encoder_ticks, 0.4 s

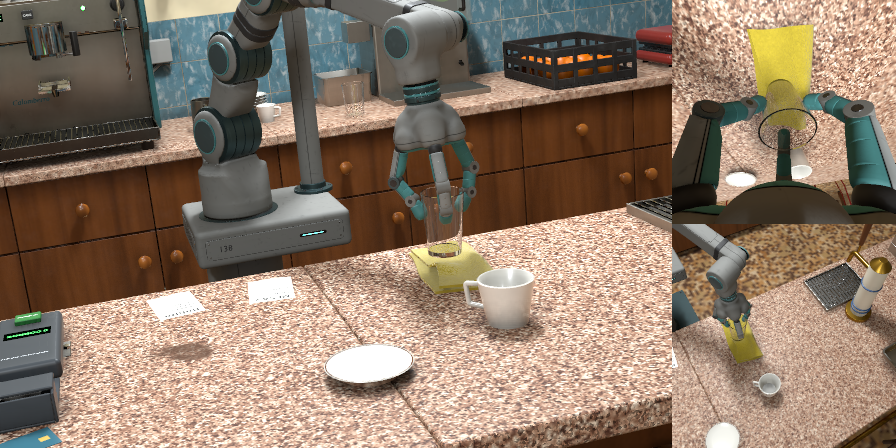R joints -29 25 7 75 2 68 -20, 614 261 109, 6 7 -100, 66 75 10, 59, tips 0 -37 178, 36 20 178, -34 19 178. Camera 2133 -263 561, -94 21 -28, 25 96 -10
1718,2336,2126,2902,2070,2817,1818,59,0,-37,178,36,20,178,-34,19,178

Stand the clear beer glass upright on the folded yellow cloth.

1717,2337,2131,2907,2068,2806,1820,44,0,-24,173,16,9,170,-13,11,170
